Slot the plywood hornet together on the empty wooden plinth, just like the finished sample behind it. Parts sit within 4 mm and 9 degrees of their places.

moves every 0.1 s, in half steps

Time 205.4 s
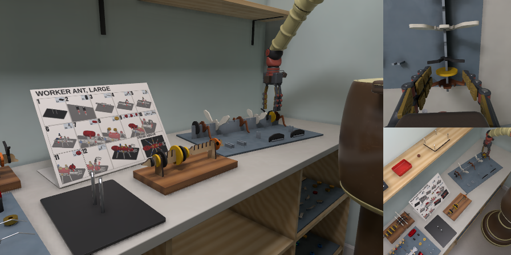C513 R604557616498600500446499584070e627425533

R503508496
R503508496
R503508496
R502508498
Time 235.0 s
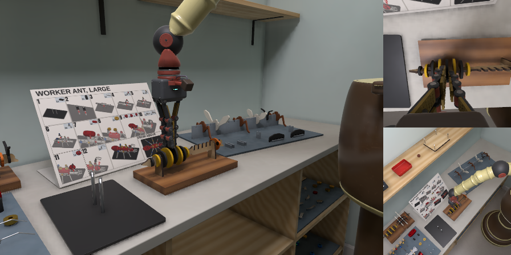C513 R484555445500600502573499569005e562415442

hold
hold
hold
hold
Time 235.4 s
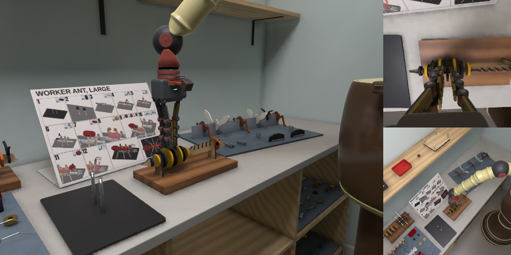C513 R484555445500600502573499569014e562415442

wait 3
R502494498
hold
R502492500
hold
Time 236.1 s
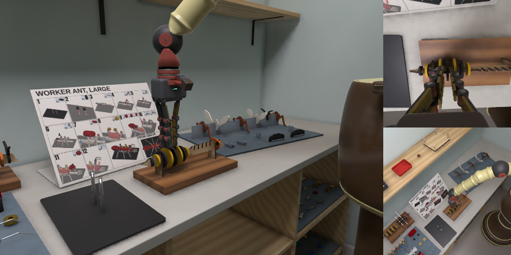C513 R484555445500600502573499569014e562415442

hold
hold
hold
R504482499
R504468501
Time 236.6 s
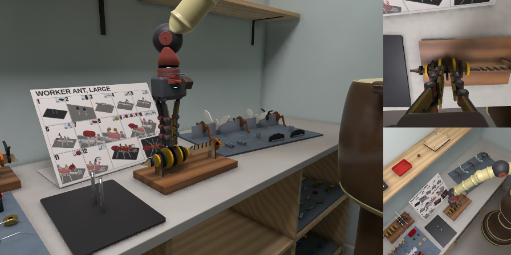C513 R484553446500600502573499569014e563414442

R505454505
R510448514500500500506
R514450533500502500500
R518458556
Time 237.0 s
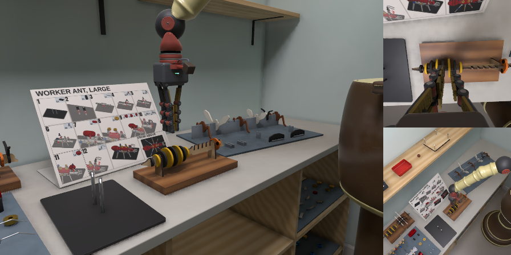C513 R485544450500600502573499568016e566407444

R525478582500504500500
R530490601500506500500
R531498607
R529496605500504500500
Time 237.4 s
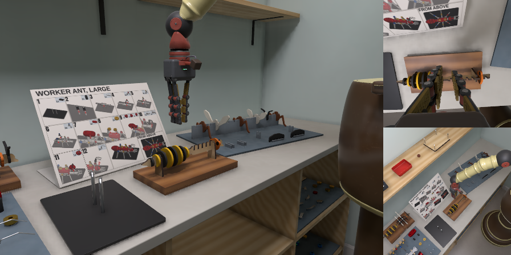C513 R491542471500600501575500566020e570405454

R532498602500504500500
R534498602502506500500
R536498602
R535498604502504500500
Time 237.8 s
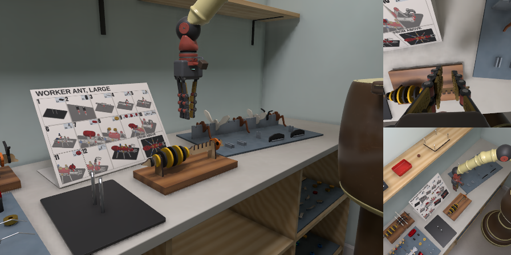C513 R497543493499600501577500564020e573404465

R533500604500506498500
R533502604502506498500
R534502602502506500500
R534500602502506500500
